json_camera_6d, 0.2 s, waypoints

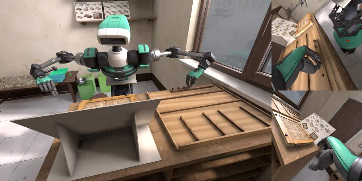R -491 23 740, 40 91 15, 63 -16 -76, 50, tips 15 2 124, 15 91 125, 6 44 74, -9 40 66, -21 40 59. L 407 -41 908, 4 87 49, 94 -20 27, 5, tips 15 -37 124, 24 -56 126, 6 -58 125, -10 -40 63, -21 -39 57. Base. Camera 476, -4 -87 -49
{"right": {"position": [-0.491, 0.023, 0.740], "rotation": [0.665, -0.394, 0.634, 0.631, -0.156, -0.760], "gripper": 0.050, "thumb": [0.015, 0.002, 0.124], "index": [0.015, 0.091, 0.125], "middle": [0.006, 0.044, 0.074], "ring": [-0.009, 0.040, 0.066], "little": [-0.021, 0.040, 0.059]}, "left": {"position": [0.407, -0.041, 0.908], "rotation": [-0.329, -0.450, 0.830, 0.943, -0.196, 0.268], "gripper": 0.005, "thumb": [0.015, -0.037, 0.124], "index": [0.024, -0.056, 0.126], "middle": [0.006, -0.058, 0.125], "ring": [-0.010, -0.040, 0.063], "little": [-0.021, -0.039, 0.057]}, "base": [0.000, 0.000, 0.000]}

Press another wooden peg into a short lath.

{"right": {"position": [-0.491, 0.023, 0.740], "rotation": [0.665, -0.394, 0.634, 0.631, -0.156, -0.760], "gripper": 0.050, "thumb": [0.015, 0.002, 0.124], "index": [0.015, 0.091, 0.125], "middle": [0.006, 0.044, 0.075], "ring": [-0.009, 0.040, 0.066], "little": [-0.021, 0.040, 0.059]}, "left": {"position": [0.406, -0.054, 0.900], "rotation": [-0.330, -0.449, 0.830, 0.943, -0.196, 0.268], "gripper": 0.000, "thumb": [0.017, -0.047, 0.120], "index": [0.023, -0.050, 0.124], "middle": [0.006, -0.052, 0.123], "ring": [-0.010, -0.040, 0.061], "little": [-0.020, -0.040, 0.055]}, "base": [0.000, 0.000, 0.000]}
